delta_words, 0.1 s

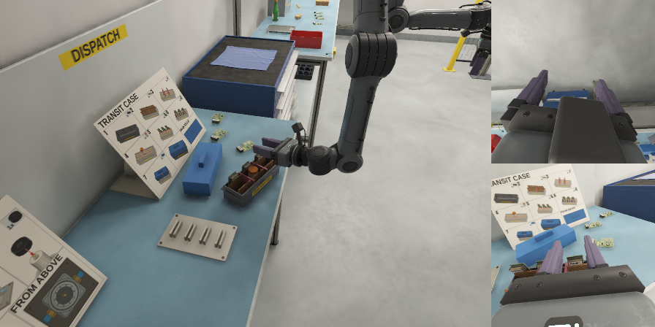R 48 586 803, -79 17 59, 60 1 80, 42. L 955 496 1225, 0 100 0, -50 0 -86, 94. Base. Camera 708, 0 64 77, 100 1 0

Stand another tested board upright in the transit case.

R right 10 up 10 away 4 tipnear 3 ccw 4 tipright 6 open 3 L left 1 near 2 tipaway 0
